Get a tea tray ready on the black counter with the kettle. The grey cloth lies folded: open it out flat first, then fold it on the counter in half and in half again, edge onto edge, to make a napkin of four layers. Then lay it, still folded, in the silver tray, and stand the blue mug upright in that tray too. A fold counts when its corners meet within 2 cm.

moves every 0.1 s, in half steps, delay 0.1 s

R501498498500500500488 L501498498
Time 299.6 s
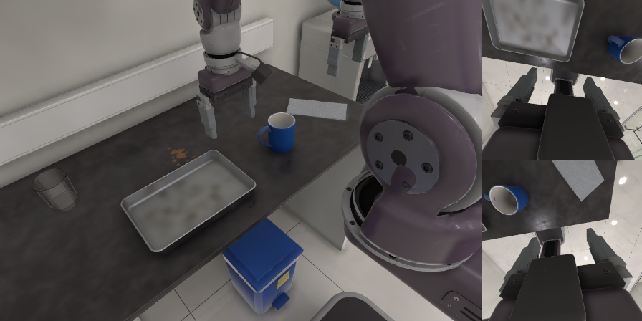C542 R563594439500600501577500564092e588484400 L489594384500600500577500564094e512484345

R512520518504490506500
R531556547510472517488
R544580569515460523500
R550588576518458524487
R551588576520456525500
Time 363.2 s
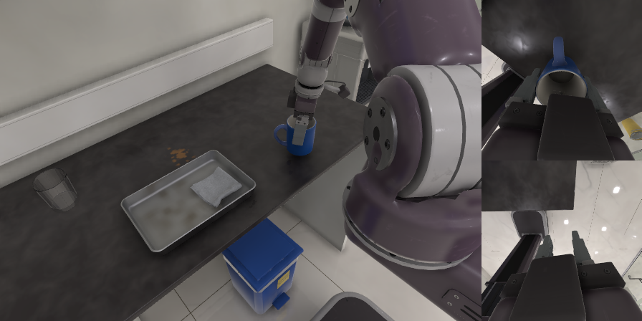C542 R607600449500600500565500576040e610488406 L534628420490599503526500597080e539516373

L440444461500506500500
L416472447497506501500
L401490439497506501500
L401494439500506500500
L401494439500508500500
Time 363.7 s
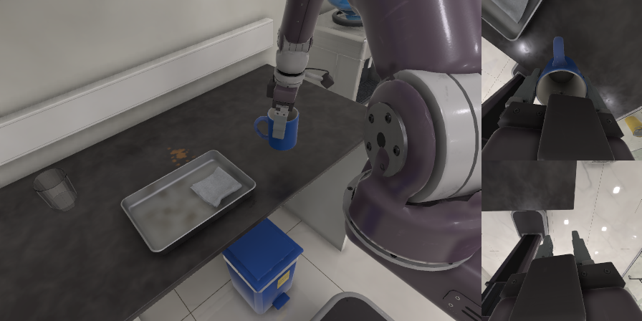C542 R607600449500600500565500576040e610488406 L515619409490599503531500595080e526505366

L401494439499508502500
L400494437499506502500
L402496437499506502500
L401494439500508500500
L401496439500508500500
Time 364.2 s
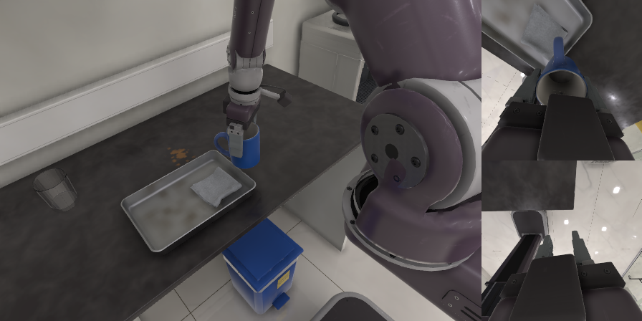C542 R607600449500600500565500576040e610488406 L489619393491599504537500593080e509502357

L401496439499506502500
L400494439499506502500
L401494439499506502500
L401496439499508502500
L401500439501508503500
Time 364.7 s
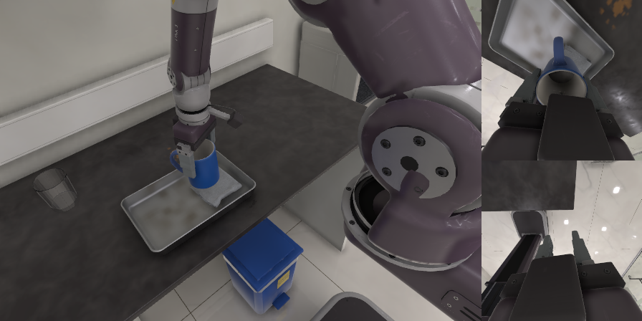C542 R607600448500600500565500576040e610488406 L461618376491600504544500590080e493503347

L404508443502506501500
L431532457500504500500
L462554476499502502500
L485564490
L497560497
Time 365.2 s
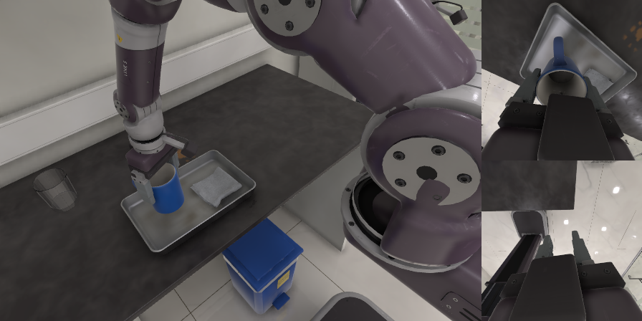C542 R607600448500600500565500576040e610488406 L446627367491600505547500588080e482513341

L501544498
L503526499
L501510498
hold
R501498498
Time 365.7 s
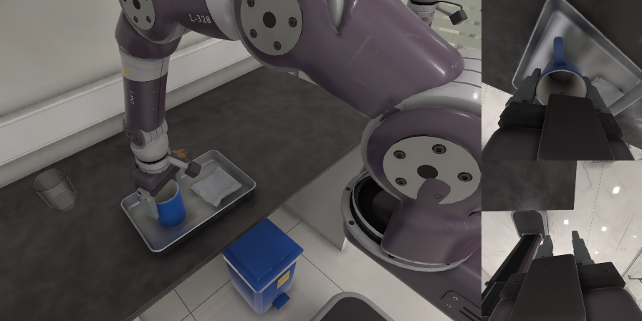C542 R607600448500600500565500576040e610488406 L446636367491599505547500588080e480519342

hold
L501498498500500500514
hold
hold
hold
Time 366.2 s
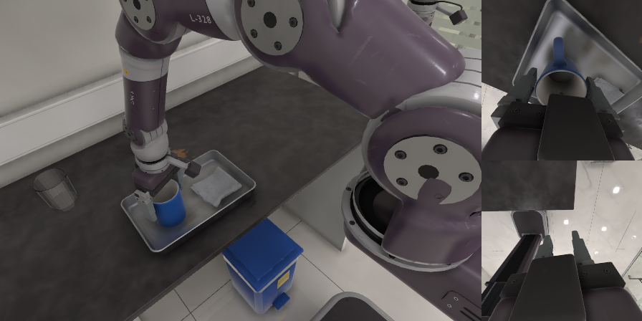C542 R607600448500600500565500576040e610488406 L446636367490599505547500588094e480519342

L503494499
L505466498
L508436497
L509420493
L515416489
L529418477
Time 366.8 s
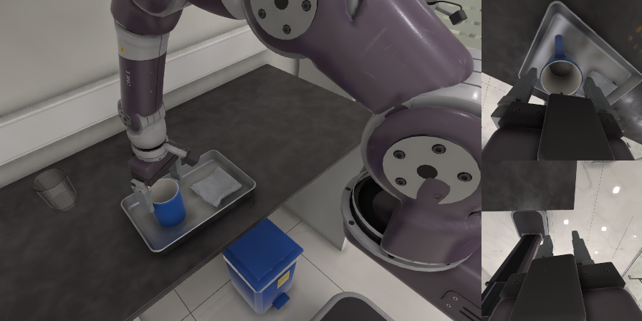C542 R607600448500600500565500576040e610488406 L448621366490599505547500588094e484506340

L543422468
L555424459
L557432458
Re501500498 L538458470e524452482
L514484486
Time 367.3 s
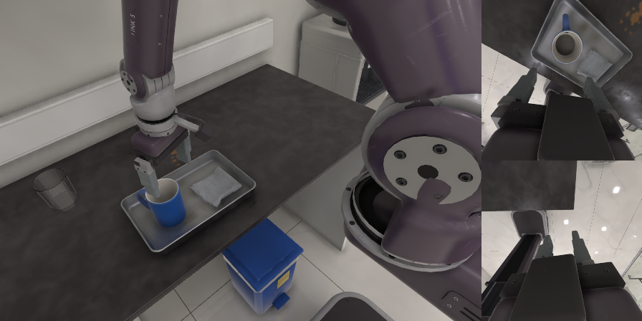C542 R607600448500600500565500576040e610488406 L459604358490599506547500588094e494488332

L501498496
hold
hold
hold
hold
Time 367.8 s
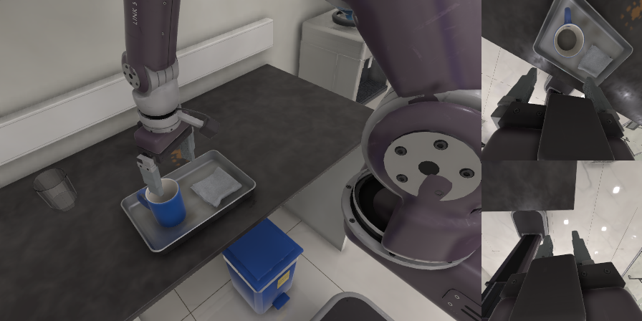C542 R607600448500600500565500576040e610488406 L460604357491599505547500588094e494487333

hold
L501498498
hold
hold
hold
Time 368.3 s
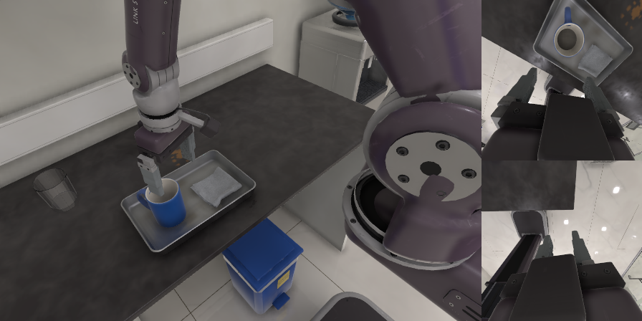C542 R607600448500600500565500576040e610488406 L460604357491599505547500588094e494487333

hold
hold
hold
hold
hold
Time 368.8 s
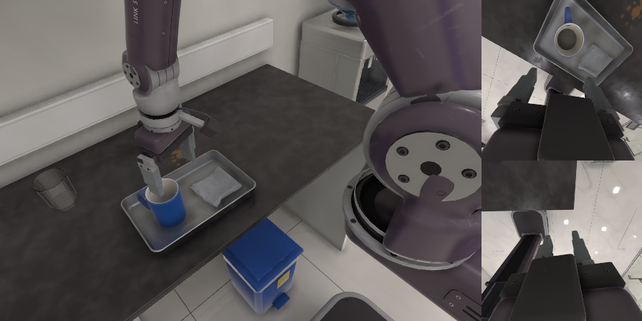C542 R607600448500600500565500576040e610488406 L460604357491599505547500588094e494487333

hold
hold
hold
hold
hold
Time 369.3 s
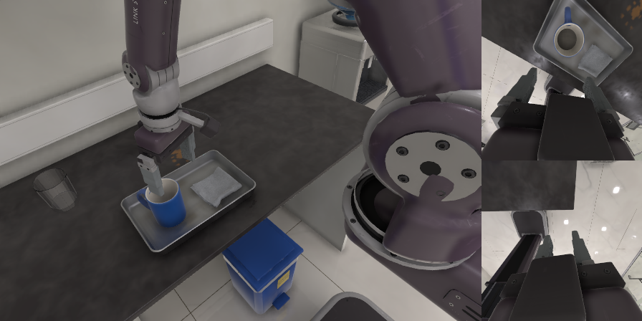C542 R607600448500600500565500576040e610488406 L460604357491599505547500588094e494487333

done
